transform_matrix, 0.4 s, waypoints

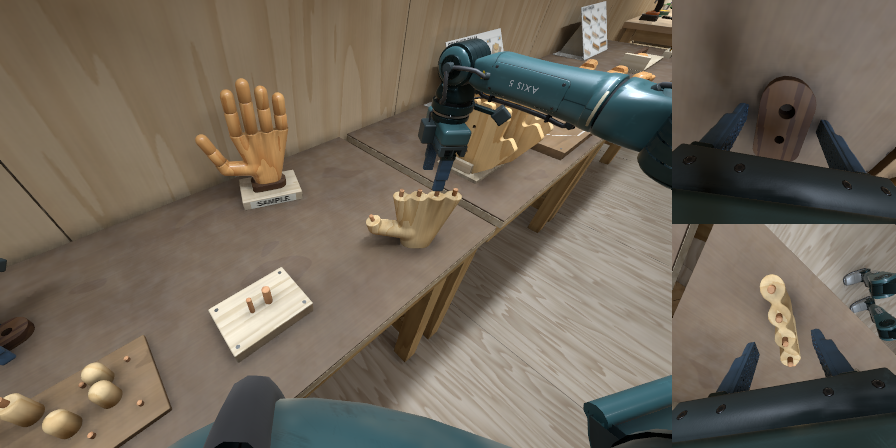R 561 -337 207, 0 0 -100, -98 21 0, 65. L 505 535 13, 0 0 -100, -79 -62 0, 85. Base. Camera 109 -20 554, 70 -17 -69, -24 -97 0
right matrix: -0.211 -0.978 0.003 0.561 -0.978 0.211 0.002 -0.337 -0.003 -0.003 -1.000 0.207; gripper: 0.065
left matrix: 0.616 -0.788 -0.001 0.505 -0.788 -0.616 -0.003 0.535 0.002 0.003 -1.000 0.013; gripper: 0.085
base: 0.000 0.000 0.000

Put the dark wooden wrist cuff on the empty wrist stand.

right matrix: -0.211 -0.978 0.003 0.561 -0.978 0.211 0.003 -0.337 -0.003 -0.002 -1.000 0.207
left matrix: 0.616 -0.788 0.000 0.504 -0.788 -0.616 -0.003 0.535 0.002 0.002 -1.000 0.013; gripper: 0.042
